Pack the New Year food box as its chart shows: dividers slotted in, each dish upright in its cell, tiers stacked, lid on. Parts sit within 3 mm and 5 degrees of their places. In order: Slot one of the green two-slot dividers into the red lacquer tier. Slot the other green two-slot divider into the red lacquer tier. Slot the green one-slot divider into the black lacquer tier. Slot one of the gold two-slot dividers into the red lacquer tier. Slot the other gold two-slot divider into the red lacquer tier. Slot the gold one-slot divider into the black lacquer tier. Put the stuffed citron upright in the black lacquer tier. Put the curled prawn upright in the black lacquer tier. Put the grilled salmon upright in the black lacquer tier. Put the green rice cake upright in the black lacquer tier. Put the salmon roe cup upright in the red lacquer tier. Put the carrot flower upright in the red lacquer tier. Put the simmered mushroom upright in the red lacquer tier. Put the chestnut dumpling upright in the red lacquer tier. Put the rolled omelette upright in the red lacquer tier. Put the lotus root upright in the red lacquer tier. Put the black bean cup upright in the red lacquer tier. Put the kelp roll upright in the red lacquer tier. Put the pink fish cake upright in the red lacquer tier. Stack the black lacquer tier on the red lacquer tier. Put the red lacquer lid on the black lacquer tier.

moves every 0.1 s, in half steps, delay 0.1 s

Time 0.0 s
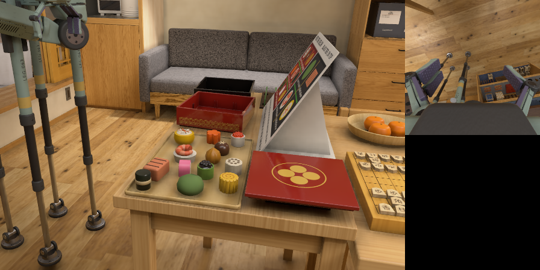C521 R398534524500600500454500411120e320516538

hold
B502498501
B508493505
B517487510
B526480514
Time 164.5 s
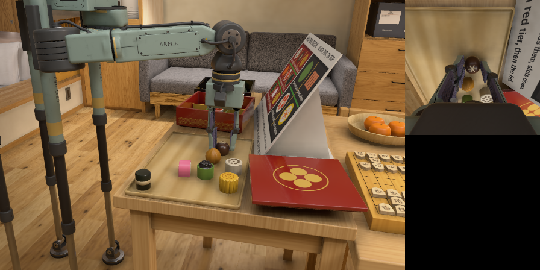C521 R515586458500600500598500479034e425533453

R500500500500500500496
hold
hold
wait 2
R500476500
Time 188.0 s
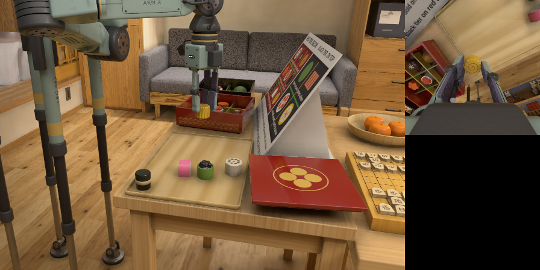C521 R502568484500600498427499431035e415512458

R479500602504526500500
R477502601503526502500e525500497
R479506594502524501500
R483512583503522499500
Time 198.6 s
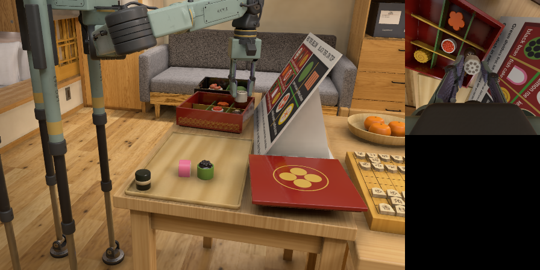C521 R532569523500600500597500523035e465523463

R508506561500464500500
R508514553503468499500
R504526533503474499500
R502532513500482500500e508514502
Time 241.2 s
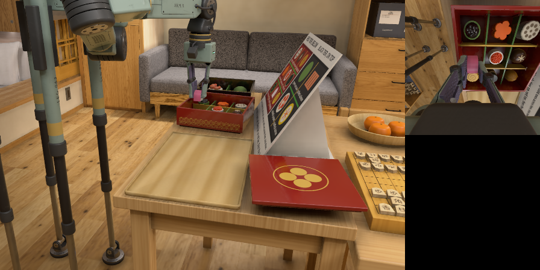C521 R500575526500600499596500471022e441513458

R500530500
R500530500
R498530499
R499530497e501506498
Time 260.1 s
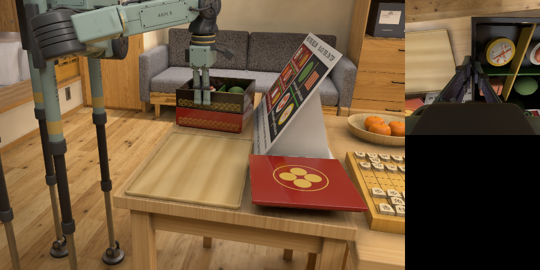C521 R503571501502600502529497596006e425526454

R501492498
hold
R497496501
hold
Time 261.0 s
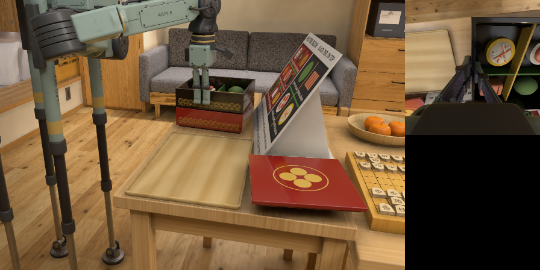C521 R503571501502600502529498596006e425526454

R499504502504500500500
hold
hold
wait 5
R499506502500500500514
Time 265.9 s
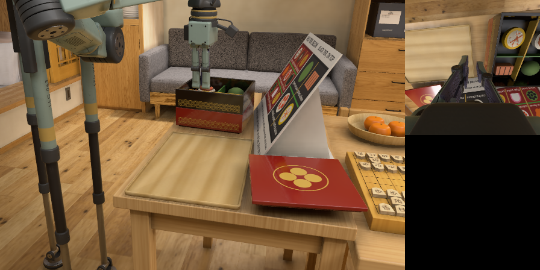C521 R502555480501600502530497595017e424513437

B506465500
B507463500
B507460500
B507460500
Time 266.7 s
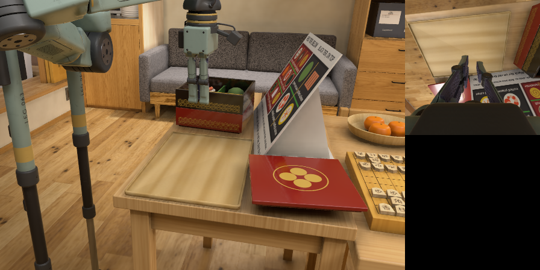C521 R501555447501600502530497595017e422513401

B509456500
B508455500
B508454500
B508455499
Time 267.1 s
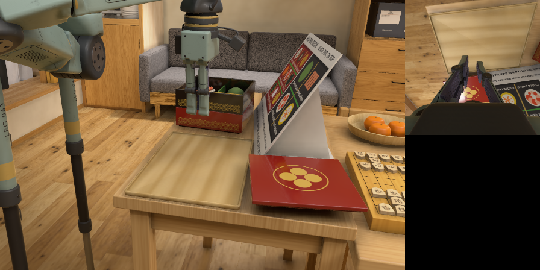C521 R500555427501600502530498595017e422513381

B508456499
B508457500
B508458500
B508460500
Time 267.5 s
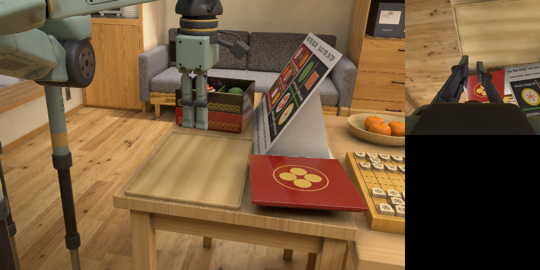C521 R499555407501600503530497595017e421513362

B508460500
B507462500
B506464499
B506466499
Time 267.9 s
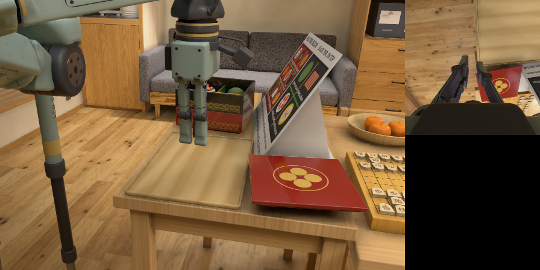C521 R499555390501600502530497595017e420513345

B506469500
B506472500
B505474500
B504478500
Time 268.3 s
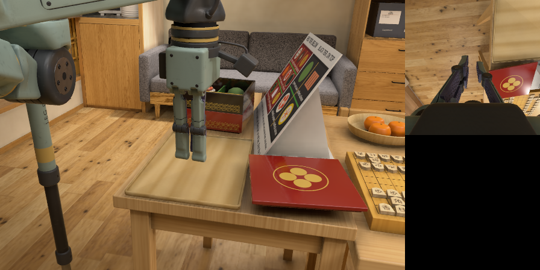C521 R499555377501600502530497595017e420513332

B503481500
B503484500
B503487500
B502489500
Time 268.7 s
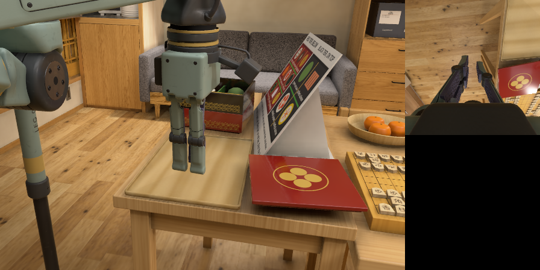C521 R498555369501600502530497595017e420513325

B501493500
B501497500
hold
hold
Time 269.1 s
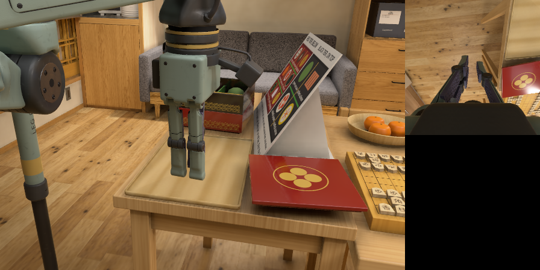C521 R498555366501600502530497595017e420513323

hold
R500500500500502500504
R500500500502508501500
R501502498504516500500
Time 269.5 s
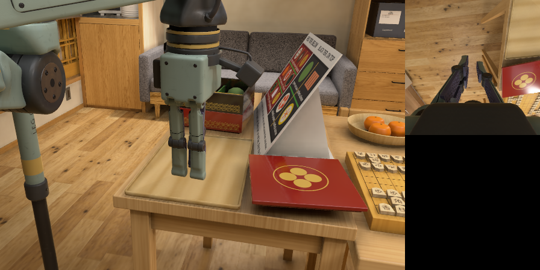C521 R498555366501600503534497594021e420512323

R503502499509522501500
R504502500514528499500
R505502499516530500500e484506500
R505504499516530500500
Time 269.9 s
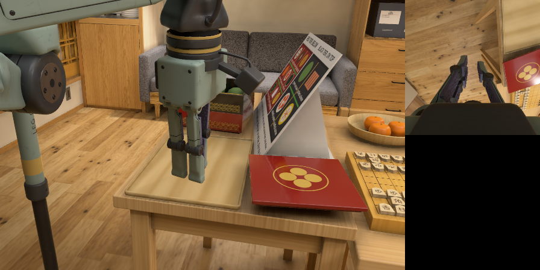C521 R499556366502599512550489586021e417514323

R508504498516530500500
R511504497518530501500
R514504497519530504500e492508498
R514504497517530506500
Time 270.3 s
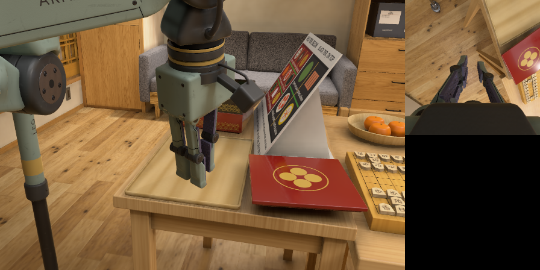C521 R501556365504597524568480570021e415517322

R513506494517530506500
R513506494517528506500
R515506495517528506500e497510498
R517506494518528509500
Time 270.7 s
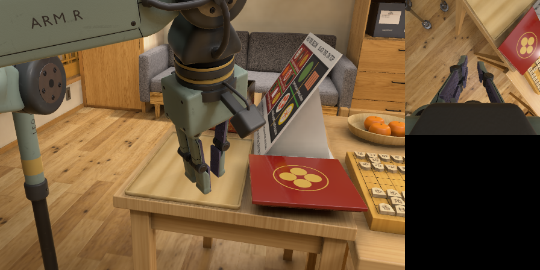C521 R504558364506593536583475550021e415519322

R519508492517528510500
R520510493518528509500
R520510493519528511500e504510498
R520512493519526511500
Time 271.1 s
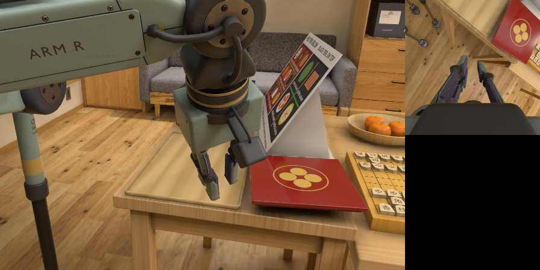C521 R509560363508588547593477528021e416522321

R522512494518526513500
R524512496518526513500
R524514496520526514500e514510497
R525514497519524516500
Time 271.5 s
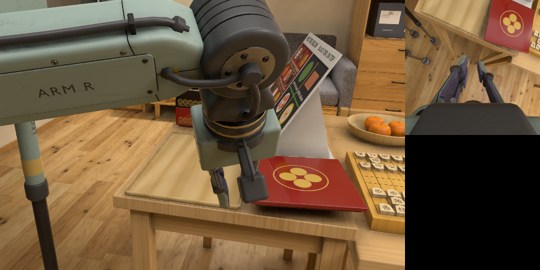C521 R514562362509581558599484506021e419525320

R524514498519524516500
R525516501519524516500
R525516501519524518500
R528518500519522518500
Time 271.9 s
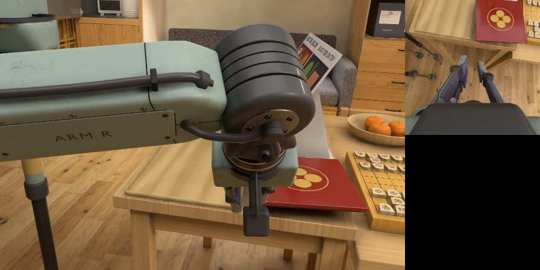C521 R519566362510574567599498487021e423528320

R527518502519522518500e522512499
R526518506520522521500
R528518508520520521500e526532499
R530520509520520521500e527550498
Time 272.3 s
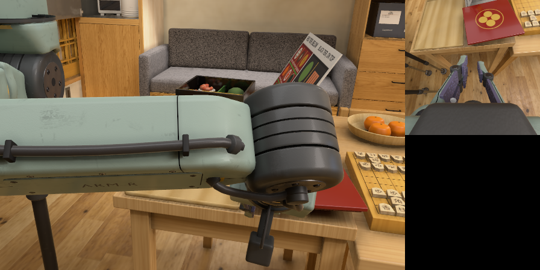C521 R525570363511564576595516473021e428533319

R527522509519518523500
R526522511519518523500e527542502
R526526511519518523500e526556504
R529522510519516523500e526558506
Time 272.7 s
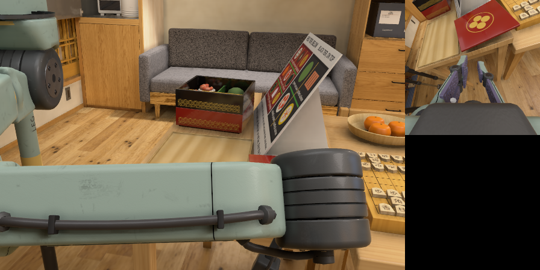C521 R532575365511553584585539464021e434543320

R528520512520516526500e528558508
R525518513520514526500e526554511
R523520512520514526500e525552513
R523520512520514526500
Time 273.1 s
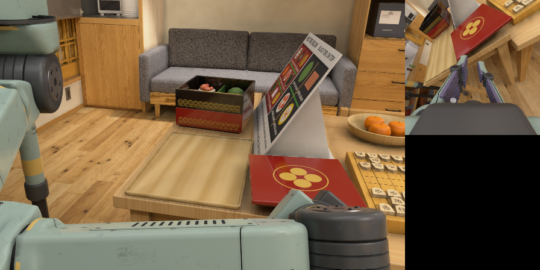C521 R537579367511544589573557463021e440555322

R523520512520512526500e522542513
R522518511519510527500e523548516
R519516511520510528500e524550519
R519514511520510528500e521548520
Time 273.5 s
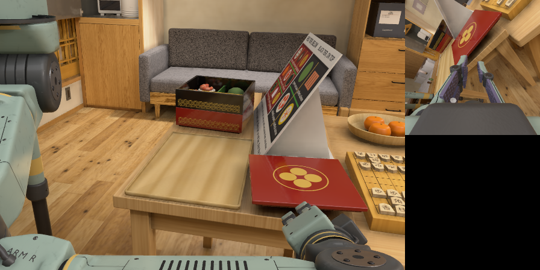C521 R541583370510532594556576468021e446565325

R519514511520508528500e522544522
R517514510519508527500e520542521
R514510508519506527500
R512510507519506530500e518530517
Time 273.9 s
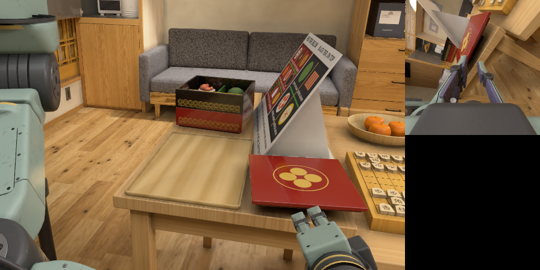C521 R545585372510520597536590477021e450573330

R512508507519504530500e518532520
R509508508519502530500
R509504505520502528500e515524518
R505504503518502529500e513528522
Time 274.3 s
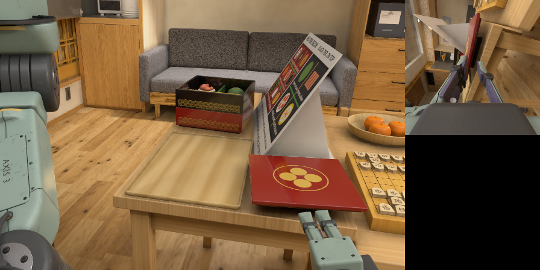C521 R547587373509508599514599491021e454579334

R503502502515502525500
R503500502512500519500
R502502501508500510500
hold
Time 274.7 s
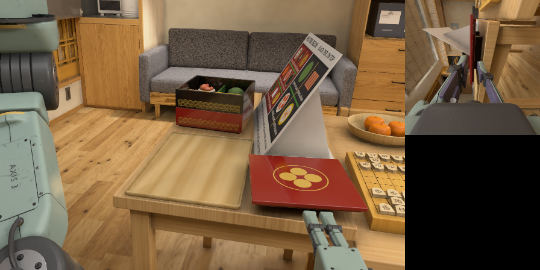C521 R548587373509500600500600500021e455582336

R500500500500500500500
hold
hold
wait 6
R500500507500500500505e497510498
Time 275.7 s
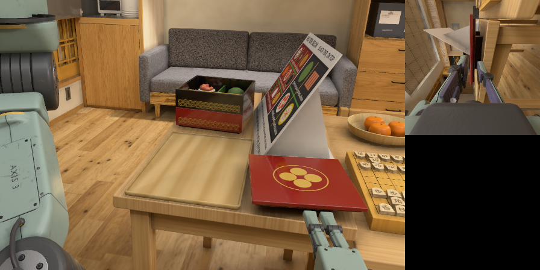C521 R548587373509500600500600500021e455582336

R502500520
R502500532e495524509
R500500539e494530517
R500502542500500500505
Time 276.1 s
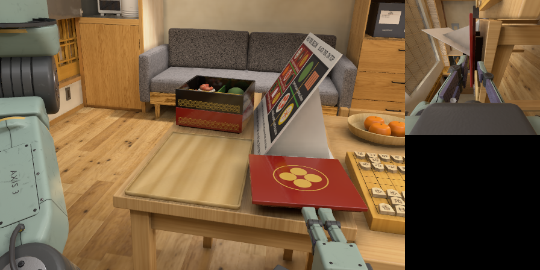C521 R548587378509500600500600500021e454587338

R501500540
R502500536
R499500532500500500497
R501500526
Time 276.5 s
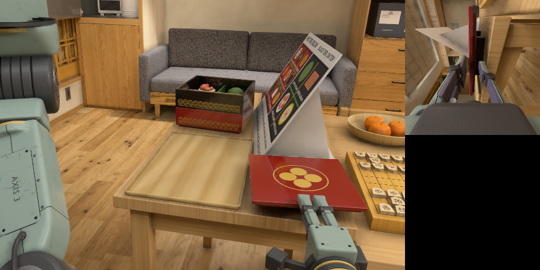C521 R548587387509500600500600500025e454590340

R500500519
hold
hold
R500500500
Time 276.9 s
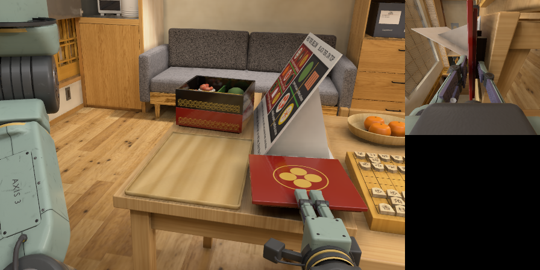C521 R548587390509500600500600500023e453591340

hold
hold
R500498500500500500477
hold
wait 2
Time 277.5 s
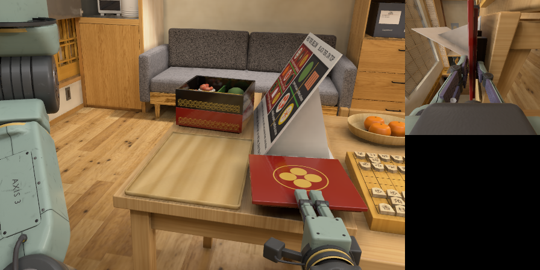C521 R548587390509500600500600500014e453591340

hold
hold
hold
hold
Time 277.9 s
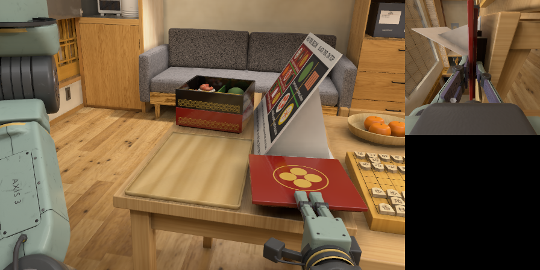C521 R548587390509500600500600500014e453591340

hold
hold
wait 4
R500496500
R501494498
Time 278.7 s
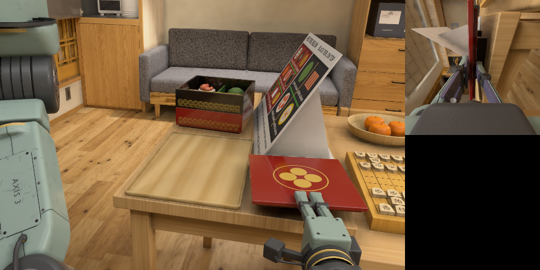C521 R548587390509500600500600500014e453591340

R499490497
R499488497
R498486496
R499486495
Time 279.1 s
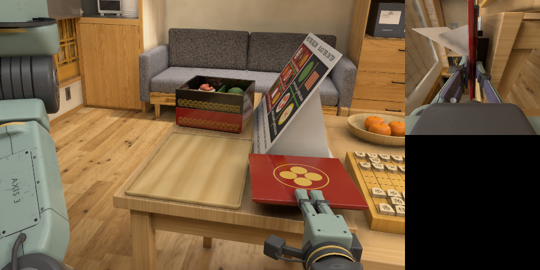C521 R548585390509501600500600499014e453590340

R500488493504500500500
R500492493
hold
hold
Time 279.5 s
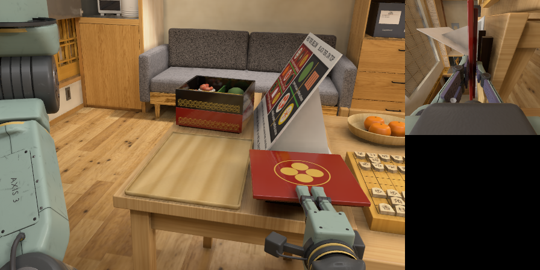C521 R548583388509500600500600500014e453590339

R500498500
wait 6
R498496499
R496494495
R492490490503502499500
R489486487503504499500e481496489
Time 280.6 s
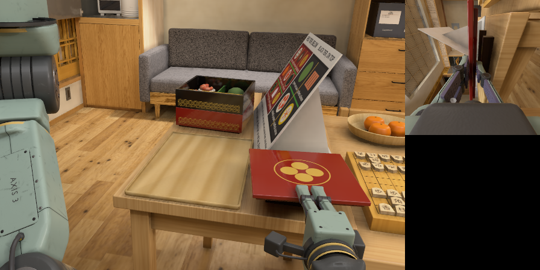C521 R548583388509500600500600500014e452590339

R485482482501504498500
R481480477500504500500
R475476476502506501500
R470474480503508499500
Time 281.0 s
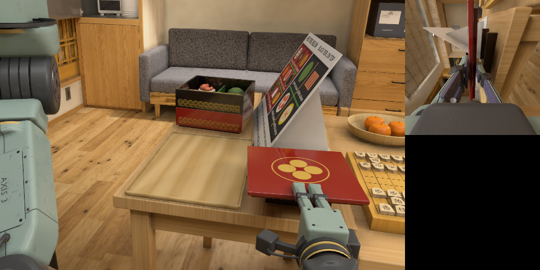C521 R544579383513500599500600500014e446589336

R462472489503506499500
R454472498503504499500
R446474505503504499500
R441474509503504499500e440512499
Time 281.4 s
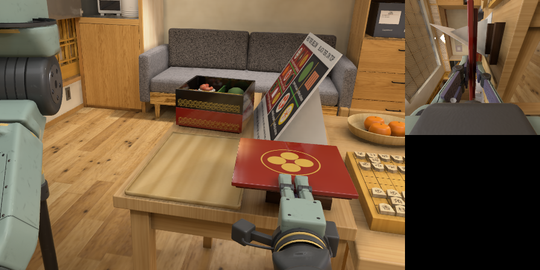C521 R535573382518500598500600500014e435592336

R436472513503504499500
R432470516503504499500
R432470516501504498500
R432472516500504500500
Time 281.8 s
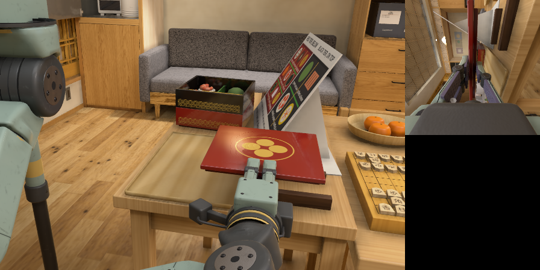C521 R521567385522500598500600500014e421595337

R432474516502504501500e436510513
R435474519503504499500
R436478525
R441484532503502499500
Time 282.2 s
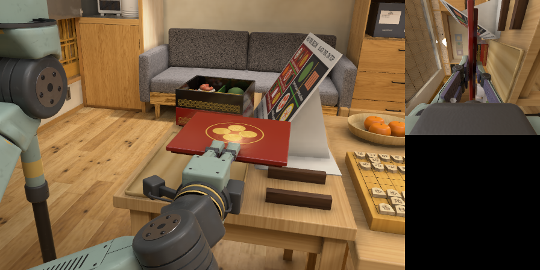C521 R507562389526500597500600500014e407598341

R447488534e454512526
R449490535503502499500
R455490532
R461492530500500500500
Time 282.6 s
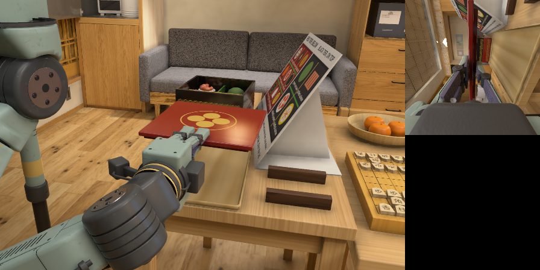C521 R496559396528499596500600501014e397601347

R466492526500500500500
R471492522
R477494519
R482496515503500499500
